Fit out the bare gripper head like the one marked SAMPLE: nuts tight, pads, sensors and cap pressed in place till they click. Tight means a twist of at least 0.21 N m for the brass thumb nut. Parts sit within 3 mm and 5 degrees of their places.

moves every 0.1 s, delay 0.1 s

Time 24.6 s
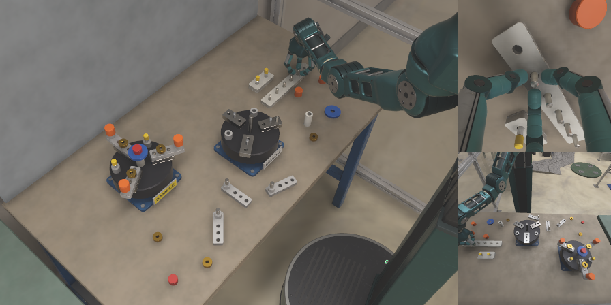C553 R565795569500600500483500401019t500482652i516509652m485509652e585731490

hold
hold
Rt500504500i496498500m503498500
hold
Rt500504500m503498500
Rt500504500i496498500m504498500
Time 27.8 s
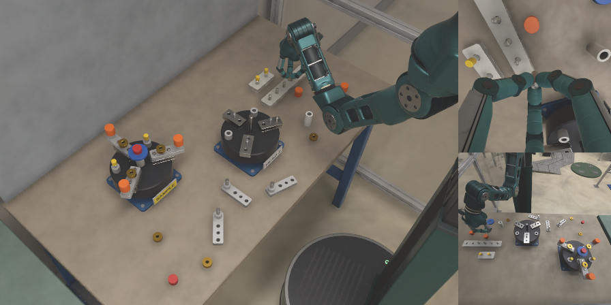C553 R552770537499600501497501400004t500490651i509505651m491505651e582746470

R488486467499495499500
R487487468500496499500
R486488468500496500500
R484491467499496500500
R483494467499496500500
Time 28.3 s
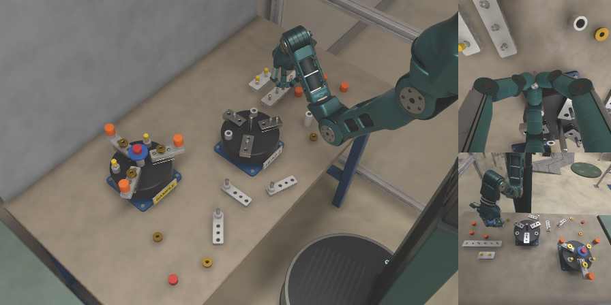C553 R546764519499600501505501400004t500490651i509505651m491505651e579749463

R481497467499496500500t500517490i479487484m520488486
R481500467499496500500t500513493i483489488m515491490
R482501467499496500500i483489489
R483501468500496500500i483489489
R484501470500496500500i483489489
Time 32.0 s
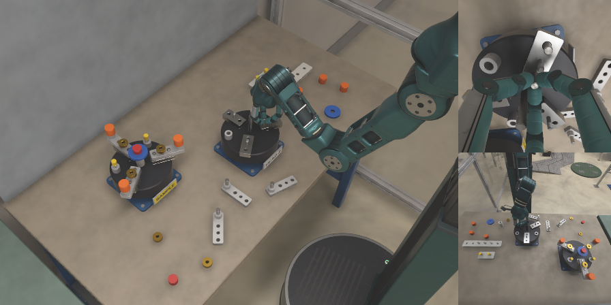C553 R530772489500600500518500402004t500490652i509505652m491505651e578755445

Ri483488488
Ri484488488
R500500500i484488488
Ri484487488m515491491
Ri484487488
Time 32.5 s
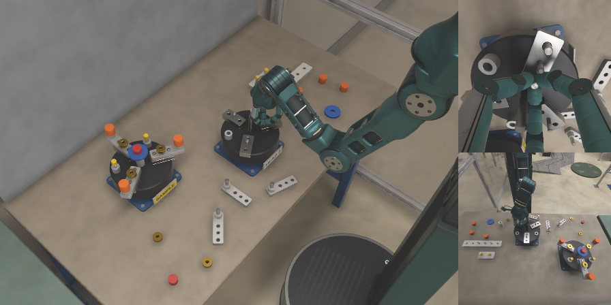C553 R530773489500600500518500402004t500490652i509505652m491505651e579755445

Rt500508496i491493494m508495495
Rt500501500i499499500m501499500
Rt500499500i501500500m499500500
Rt500499500i501501500m499501500
Rt500499499
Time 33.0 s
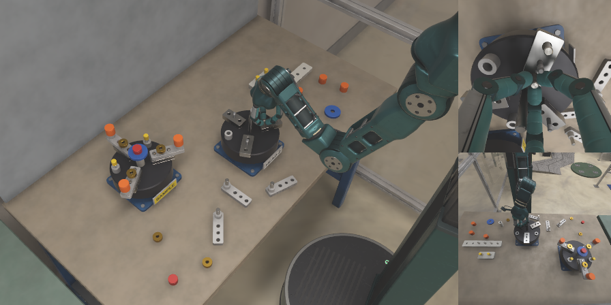C553 R530773489500600500518500402008t500488652i511506652m490506652e579755445

hold
R500500500i500500499m500500499
hold
hold
hold
Rt500498500i502501500m498501500
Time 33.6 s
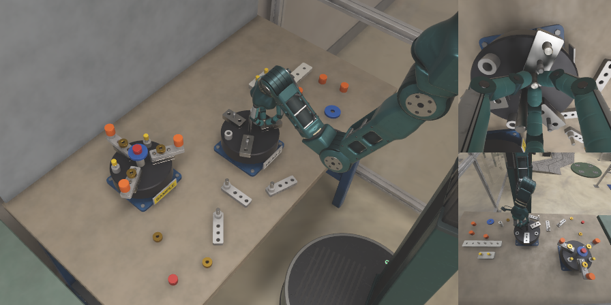C553 R530773489500600500518500402009t500487652i511507652m489506651e579755445

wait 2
Rt500498501i502501501m498501501
hold
Rm498501501
Rt500499500i501501500
hold
R500497500
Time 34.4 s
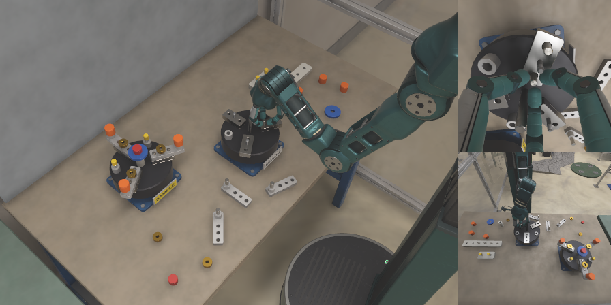C553 R530773489500600500518500402016t500484652i514508652m486508652e579755445

R500494500
R500490500
R500486499
R500481500
R501479503
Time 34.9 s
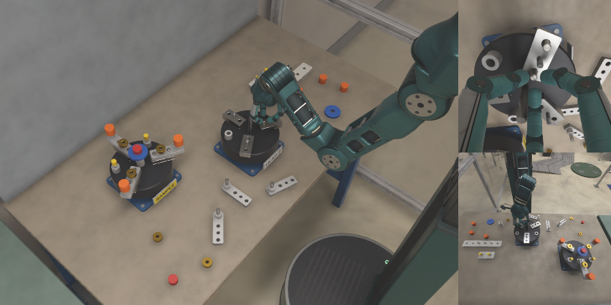C553 R530769489500600500518500402017t500483652i515509652m486508652e577754446

R505484514500501500500
R509492525500503500500
R511499532500503499500
R512502534500503500500
R513504534500504500500
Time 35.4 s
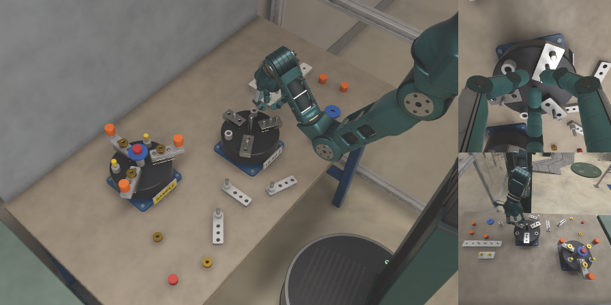C553 R533763498500600500515500401017t500483652i515509652m485508652e574751452

R513505533501504500500
R511505534501503500500
R511505534500503500500
R511507533500504500500
R512509532501504500500
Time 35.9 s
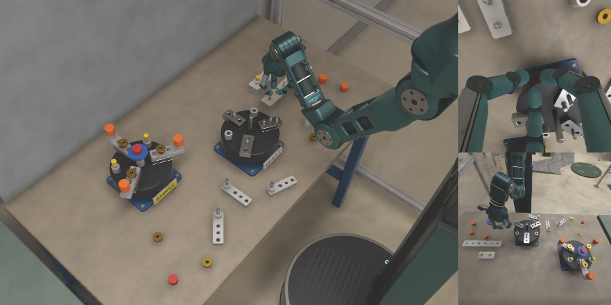C553 R539765516500600500509500400017t500483652i515509652m485508652e576749461

R513511531501504500500
R513511531501504500500
R514512530501504500500
R514513530501503500500
R514514531500503500500
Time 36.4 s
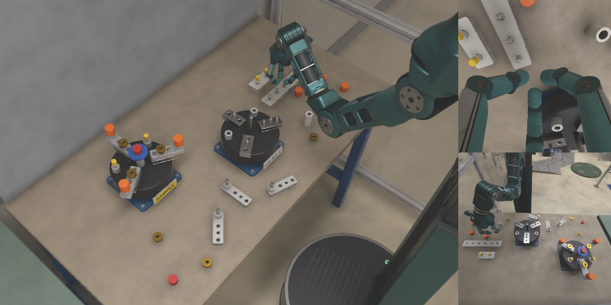C553 R546771533500600500501500400017t500483652i515509652m485508652e579746468

R513514531500504500500
R513513531501504501500
R514513531501504501500
R514512530501504500500
R513512529501504500500
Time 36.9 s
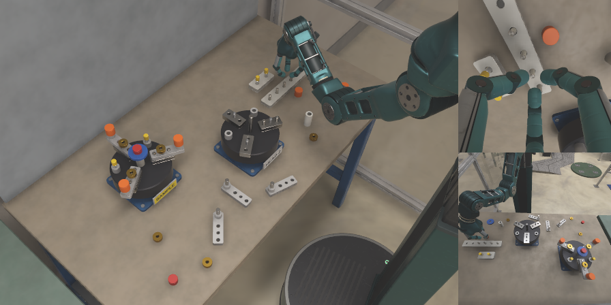C553 R553778549500600499495499400017t500483652i515509652m485508652e582741477

R510512525501503500500
R508513520501502500500
R505514512
R502514505
R500512501
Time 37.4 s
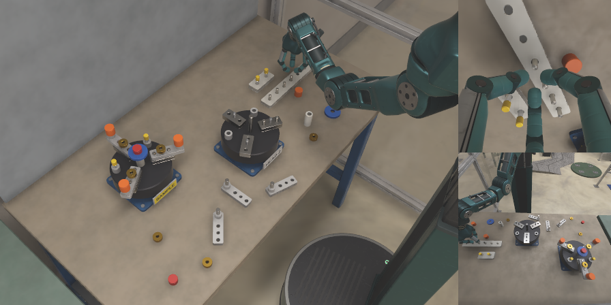C553 R558785561500600500490500400017t500483652i515509652m485508652e583736484

R500509499
R500505499
hold
hold
hold
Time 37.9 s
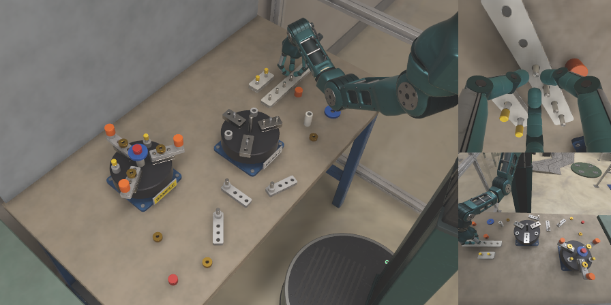C553 R558789561500600500490500400017t500483652i515509652m485508652e583736483

R501503500
R501507500
R502510499
R502511499
R501510499
R501508500
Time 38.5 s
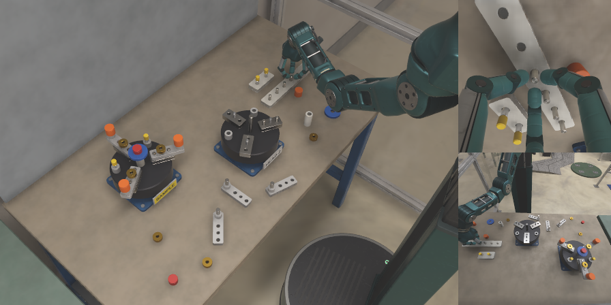C553 R559793561500600500490500400017t500483652i515509652m485508652e584737483

R500504500
hold
hold
R500500500t500504500i496498500m504498500
hold
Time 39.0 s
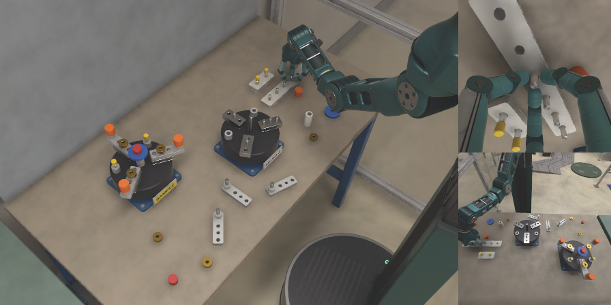C553 R559795561500600500490500400017t500483652i515509652m486508652e584737483

Rt500505500m504498500
Rt500505500i496498500m504498500
Ri496498500m504498500
Rt500499500i498499500m501500500
Rt500507496i491495494m510494494
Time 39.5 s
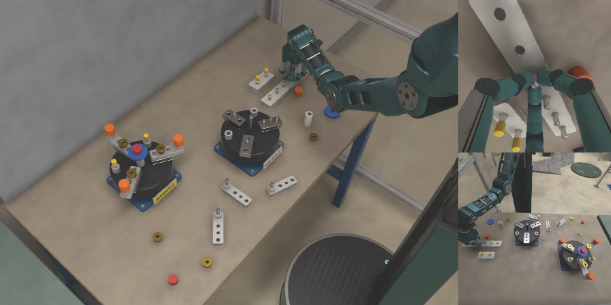C553 R559795561500600500490500400007t500489653i511506653m489506653e584737483

Rt500516491i481489487m519489486
Rt500522487i475486481m526485480
Rt500520488
hold
R500498500
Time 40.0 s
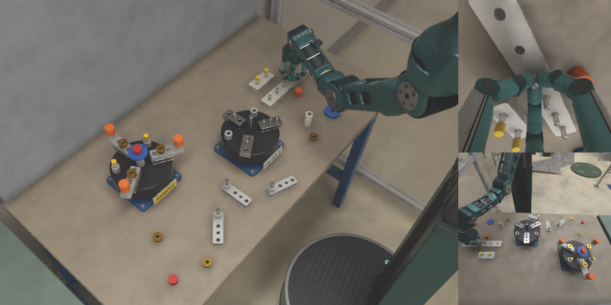C553 R559795561500600500490500400004t500491652i509505652m491505652e584737483

R500495500
R500491500
R499488500
R499484500
R498480499
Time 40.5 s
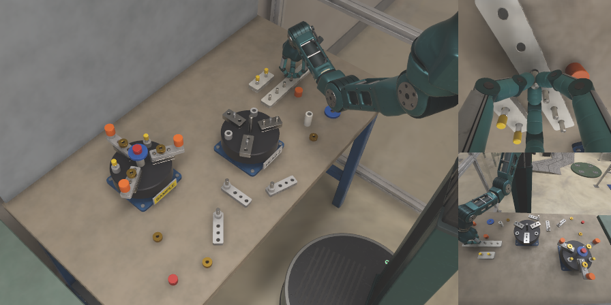C553 R559791561500600500490500400004t500491652i509505652m491505652e584737483

R494477493
R487478484499498500500
R482481476499497500500
R480484473500497500500
R479486472500497499500
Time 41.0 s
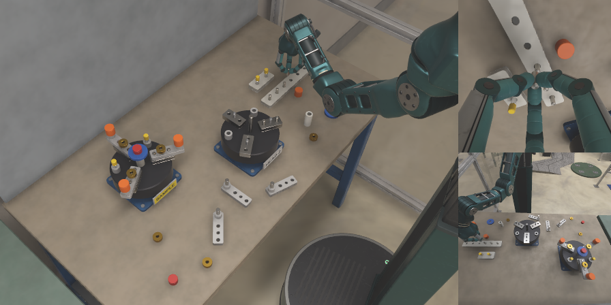C553 R553780554500600500493500400004t500491652i509505652m491505652e582739480

R478487473499496499500
R478487474499496500500
R479486473499497500500
R480485472499497500500
R480486472499497500500
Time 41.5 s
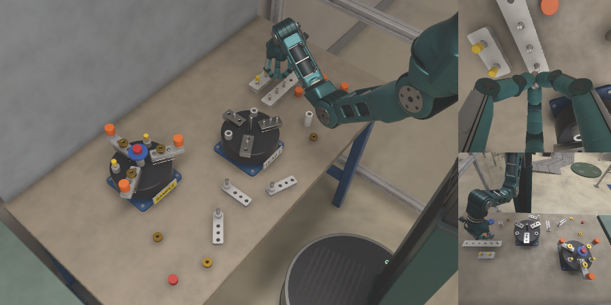C553 R542773539500600500499500400004t500491652i509505652m491505652e577742473

R481487472500496500500
R481487472500496500500
R480487472499497500500
R479487472499497500500
R478489472499497500500
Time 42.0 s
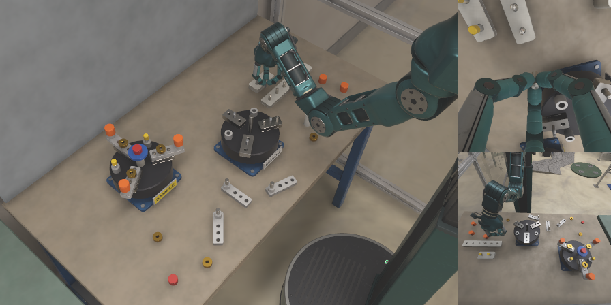C553 R532766524500600500505500400004t500491652i509505652m491505652e572743467

R479493471499496500500
R480496471500496500500
R480499470500496500500
R480500469499497500500
R481501470499497500500
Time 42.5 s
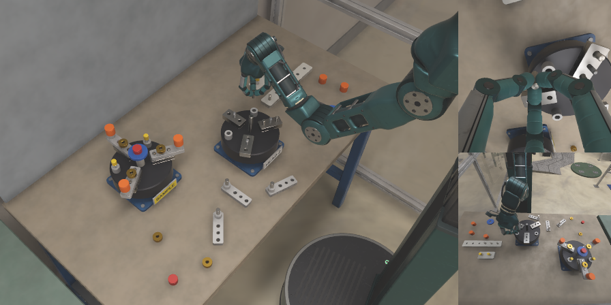C553 R521763509500600500512500401003t500491652i509505652m491505652e566744460

R482501472500497500500
R484501476500497500500
R487500480500497500500
R490500484
R493500488499499500500
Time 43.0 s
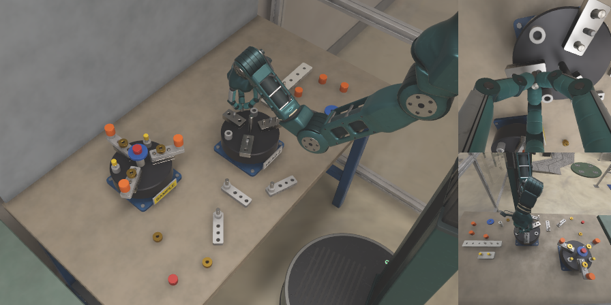C553 R513764496500600500517500402003t500491652i509505652m491505652e563745453

R495501492
R496501495
R498500498500499500500
hold
hold
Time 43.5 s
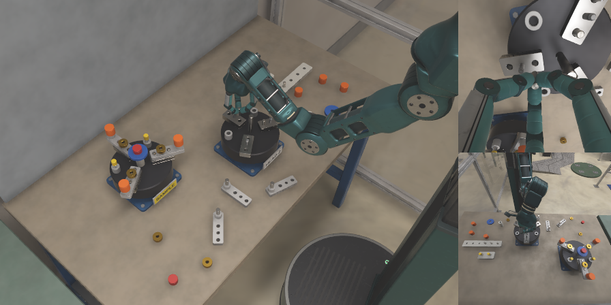C553 R510764493500600500518499402003t500491652i509505652m491505652e561744451

R501500500
R501501500
R502503501
R502505501
R502506501
R501506500
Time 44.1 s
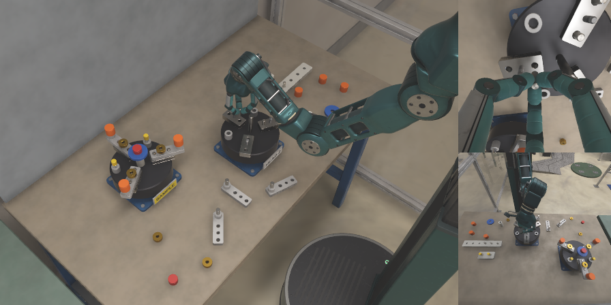C553 R511765493500600499519499402003t500491652i509505652m491505652e562745451

R501506500
R500506500
R500506500
R500505500
R500505500
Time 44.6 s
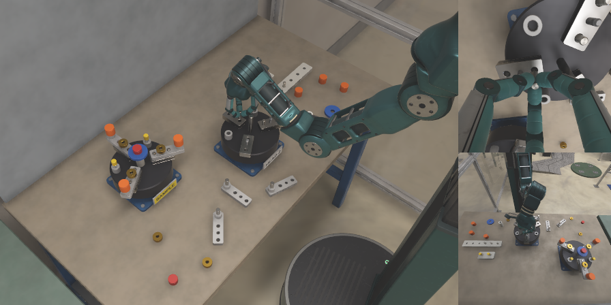C553 R511768493500600499518499402003t500491652i509505652m491505652e564746450

R500506500
R500505500
R500504500
R500503500
R500502500
